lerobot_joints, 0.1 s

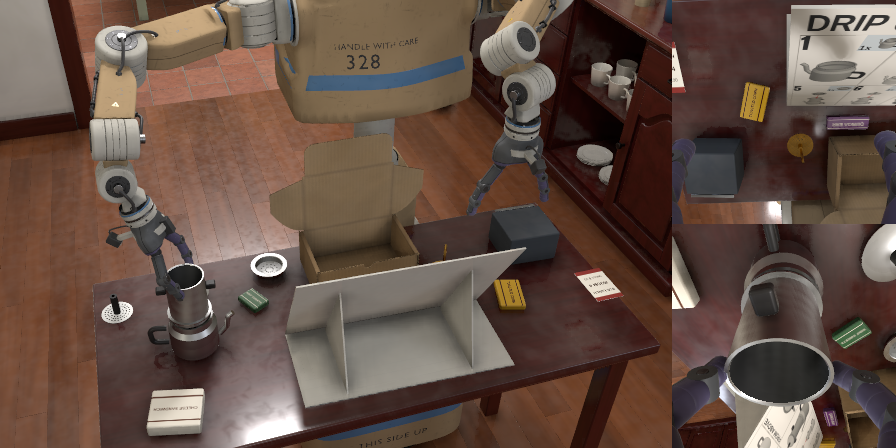R joints 100 70 -119 71 -63 30 -65, 380 -507 180, 12 36 -93, -94 34 1, 68, tips 0 -46 146, 0 39 147. L joints 114 -9 -127 54 -71 42 -118, 480 97 299, 0 0 -100, 0 -100 0, 126, tips 0 75 146, 0 -74 147. Torso joints 556. Base. Camera 1451 -526 1091, -76 23 -61, 28 96 0
{"right_j1.pos": 99.9, "right_j2.pos": 70.0, "right_j3.pos": -118.7, "right_j4.pos": 71.3, "right_j5.pos": -63.0, "right_j6.pos": 29.6, "right_j7.pos": -65.3, "right_grip.pos": 54, "right_thumb_x.pos": 0.0, "right_thumb_y.pos": -45.8, "right_thumb_z.pos": 146.2, "right_index_x.pos": 0.0, "right_index_y.pos": 38.6, "right_index_z.pos": 146.6, "left_j1.pos": 114.3, "left_j2.pos": -8.9, "left_j3.pos": -126.6, "left_j4.pos": 53.8, "left_j5.pos": -70.5, "left_j6.pos": 42.2, "left_j7.pos": -117.6, "left_grip.pos": 100, "left_thumb_x.pos": 0.0, "left_thumb_y.pos": 74.6, "left_thumb_z.pos": 146.0, "left_index_x.pos": 0.0, "left_index_y.pos": -74.1, "left_index_z.pos": 146.5, "t1.pos": 555.8, "forward.pos": 0.0, "left.pos": 0.0, "turn_left.pos": 0.0}

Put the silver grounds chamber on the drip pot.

{"right_j1.pos": 98.9, "right_j2.pos": 70.6, "right_j3.pos": -118.3, "right_j4.pos": 72.2, "right_j5.pos": -61.6, "right_j6.pos": 28.7, "right_j7.pos": -64.5, "right_grip.pos": 42, "right_thumb_x.pos": 0.0, "right_thumb_y.pos": -32.7, "right_thumb_z.pos": 145.3, "right_index_x.pos": 0.0, "right_index_y.pos": 19.5, "right_index_z.pos": 143.4, "left_j1.pos": 114.3, "left_j2.pos": -8.9, "left_j3.pos": -126.5, "left_j4.pos": 53.8, "left_j5.pos": -70.6, "left_j6.pos": 42.2, "left_j7.pos": -117.6, "left_grip.pos": 100, "left_thumb_x.pos": 0.0, "left_thumb_y.pos": 74.6, "left_thumb_z.pos": 146.0, "left_index_x.pos": 0.0, "left_index_y.pos": -74.1, "left_index_z.pos": 146.5, "t1.pos": 555.8, "forward.pos": 0.1, "left.pos": 0.0, "turn_left.pos": 0.0}
